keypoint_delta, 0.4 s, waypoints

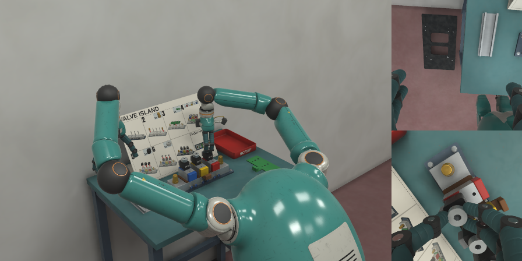R 24 877 1637, 0 100 0, 17 0 -99, 16, tips 0 -18 145, 12 16 146, -12 15 147. L -291 746 1317, 0 100 0, 79 0 61, 126, tips 0 75 145, 12 -74 147, -12 -74 147. Base. Camera 1007, -1 44 90, 100 3 0

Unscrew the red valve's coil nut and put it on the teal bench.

R500499498487500476512500526t500516494i500489496m500489495 L500500500 B500500500
